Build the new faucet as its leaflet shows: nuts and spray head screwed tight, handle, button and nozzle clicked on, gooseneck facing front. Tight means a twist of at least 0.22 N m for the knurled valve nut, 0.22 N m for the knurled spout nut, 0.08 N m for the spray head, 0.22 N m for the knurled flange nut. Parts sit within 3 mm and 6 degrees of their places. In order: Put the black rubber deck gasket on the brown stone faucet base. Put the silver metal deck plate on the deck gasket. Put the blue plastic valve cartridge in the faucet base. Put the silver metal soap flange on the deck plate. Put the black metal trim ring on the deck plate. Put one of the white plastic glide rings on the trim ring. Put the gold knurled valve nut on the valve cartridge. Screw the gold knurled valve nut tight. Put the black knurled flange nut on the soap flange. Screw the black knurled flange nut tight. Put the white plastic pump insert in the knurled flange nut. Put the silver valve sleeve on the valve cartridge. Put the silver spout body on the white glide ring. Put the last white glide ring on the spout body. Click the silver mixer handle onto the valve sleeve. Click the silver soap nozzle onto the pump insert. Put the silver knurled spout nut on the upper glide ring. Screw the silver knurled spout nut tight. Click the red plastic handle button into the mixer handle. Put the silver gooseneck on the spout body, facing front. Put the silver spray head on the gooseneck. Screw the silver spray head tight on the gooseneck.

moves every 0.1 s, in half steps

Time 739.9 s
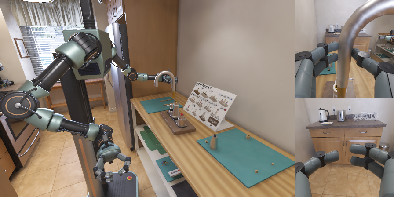C521 R473595335544507411410499455016t500483630i512516630m488516630e387544368 L548570528518492402402501482020t500519645i512482646m488482646e463561562

L522500437
L516504450
L509506464
L503502481
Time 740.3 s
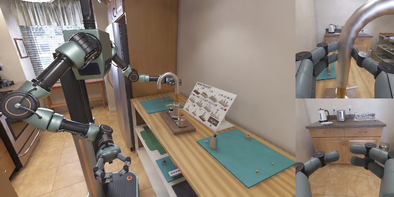C521 R473596335544507411410499455016t500483630i512516630m488516630e387544368 L553571515518492402402501482020t500519645i512482646m488482646e466561555

hold
hold
hold
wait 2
L494496502
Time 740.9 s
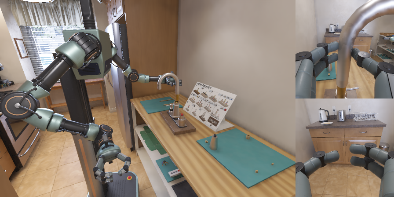C521 R473596335544507411410499455016t500483630i512516630m488516630e387544368 L553572514518492402402501481020t500519645i512482646m488482646e466561555

hold
hold
hold
L496500502501500502500
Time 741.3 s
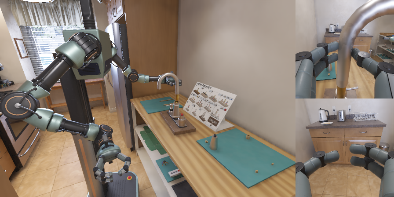C521 R473596335544507411410499455016t500483630i512516630m488516630e387544368 L553572514518493402402501481020t500519645i512482646m488482646e466561555

L497504503
L497506503502500504500
L495506504502500504500
L495504504502500506500
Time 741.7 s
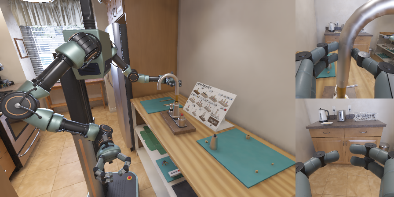C521 R473596335544507411410499455016t500483630i512516630m488516630e387544368 L553573515519494402402499481020t500519645i512482646m488482646e466561555

L495504504
L497502503501498502500
L496502502501498502500
hold
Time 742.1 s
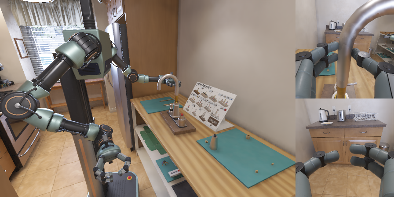C521 R473596335544507411410499455016t500483630i512516630m488516630e387544368 L553575515520496402402497481020t500519645i512482646m488482646e465561556

Lt500474488m500521491
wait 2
L498498501
L500500500
hold
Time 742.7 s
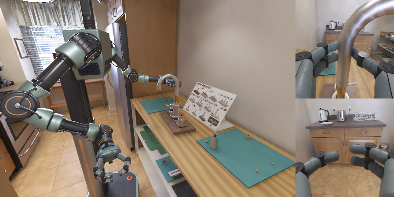C521 R473596335544507411410499455016t500483630i512516630m488516630e387544368 L553575515520496402402497481020t500519645i512482646m488482646e465561555

L497500499
L498502501
L496504502
L496504502
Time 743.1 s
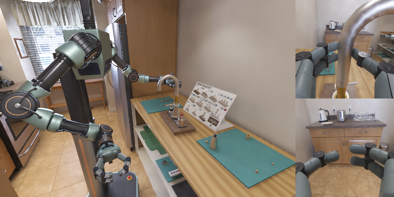C521 R473596335544507411410499455016t500483630i512516630m488516630e387544368 L553576515520496402402497481020t500519645i512482646m488482646e466561555

L496506500
L497508499
L498508501
L498508501
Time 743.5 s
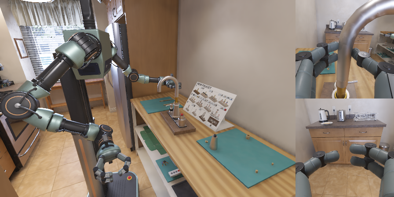C521 R473596335544507411410499455016t500483630i512516630m488516630e387544368 L553578515520496402402497481020t500519645i512482646m488482646e466561555

L498506501
L498508501
L496506500
L496508500
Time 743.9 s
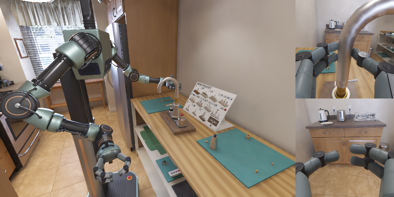C521 R473596335544507411410499455016t500483630i512516630m488516630e387544368 L553580515519496402402497481020t500519645i512482646m488482646e467560555

L497508499
L498508501
L498508501
L498508501
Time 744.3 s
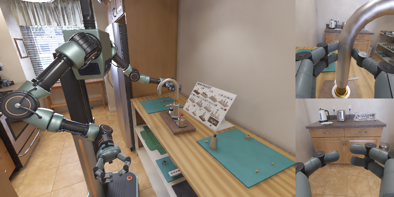C521 R473596335544507411410499455016t500483630i512516630m488516630e387544368 L553582515520496402402497481020t500519645i512482646m488482646e468559555

L498508501
L496508502
L496508502
L498508501
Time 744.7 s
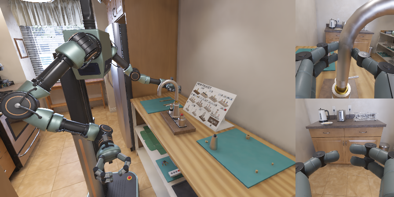C521 R473596335544507411410499455016t500483630i512516630m488516630e387544368 L553585515520496402402497480020t500519645i512482646m488482646e469558554

L498508501
L498508501
L496506502
L496506500
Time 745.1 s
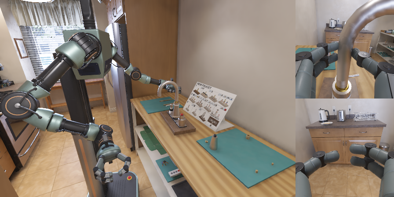C521 R473596335544507411410499455016t500483630i512516630m488516630e387544368 L553587515520496402402497481020t500519645i512482646m488482646e471557554

L496504500
L498502501
L498502501
L498502501
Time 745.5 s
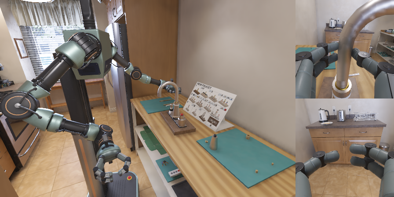C521 R473596335544507411410499455016t500483630i512516630m488516630e387544368 L553588515520495402402497481020t500519645i512482646m488482646e472556554

hold
L496504502
L496506500
hold
